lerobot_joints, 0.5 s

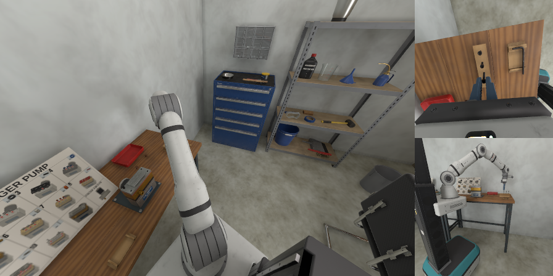R joints 28 47 71 0 62 47, 647 -306 908, 0 0 -100, -96 -26 0, 9. Torso joints 455. Base. Head -51 40. Camera -23 84 1496, 48 -59 -64, -77 -63 0
{"j1.pos": 27.6, "j2.pos": 46.7, "j3.pos": 71.3, "j4.pos": 0.1, "j5.pos": 61.8, "j6.pos": 47.2, "grip.pos": 8, "t1.pos": 455.0, "forward.pos": 0.0, "left.pos": 0.0, "turn_left.pos": 0.0, "pan.pos": -50.8, "tilt.pos": 40.1}

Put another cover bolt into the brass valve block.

{"j1.pos": 26.0, "j2.pos": 38.5, "j3.pos": 75.6, "j4.pos": 0.1, "j5.pos": 65.8, "j6.pos": 45.7, "grip.pos": 0, "t1.pos": 455.1, "forward.pos": -0.1, "left.pos": 0.0, "turn_left.pos": 0.0, "pan.pos": -50.8, "tilt.pos": 40.1}
